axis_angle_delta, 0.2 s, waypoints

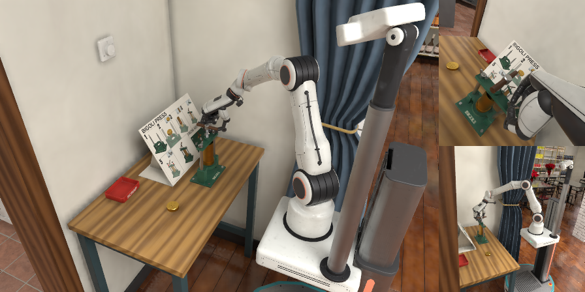R 581 -316 1053, 1 1 -100, 95 30 1, 1, tips 24 50 154, 25 83 156, 9 62 96, -14 57 86, -30 57 77. Base. Camera -30 911 1889, 36 -75 -55, -90 -43 0

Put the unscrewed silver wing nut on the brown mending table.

position: 0.0 0.0 0.1; rotation: 0.02 0.02 1.00 3.0; gripper: 0.0; thumb: 0.1 0.7 -0.2; index: 0.1 -0.8 -0.4; middle: 0.0 0.0 -0.3; ring: 0.0 0.1 -0.3; little: 0.0 0.1 -0.2
base: 0.0 0.0 0.0
